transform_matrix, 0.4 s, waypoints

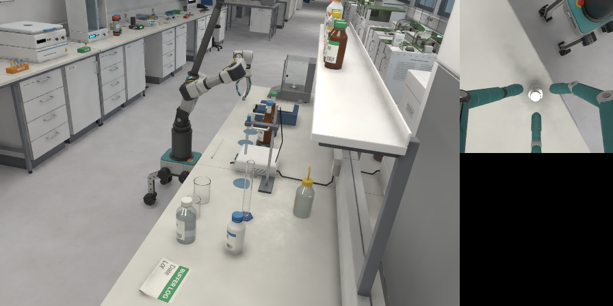R 451 107 42, 0 0 -100, -51 86 0, 46, tips 0 -29 199, 25 14 200, -26 15 199. Base. Camera 888 -2533 890, -17 88 -45, 97 22 7
matrix: -0.860 -0.511 -0.001 0.451 -0.511 0.860 0.000 0.107 0.001 0.000 -1.000 0.042; gripper: 0.046; thumb: 0.000 -0.029 0.199; index: 0.025 0.014 0.200; middle: -0.026 0.015 0.199
base: 0.000 0.000 0.000

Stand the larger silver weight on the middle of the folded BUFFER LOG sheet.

matrix: -0.860 -0.511 -0.001 0.452 -0.511 0.860 0.000 0.107 0.001 0.001 -1.000 0.022; middle: -0.026 0.015 0.200
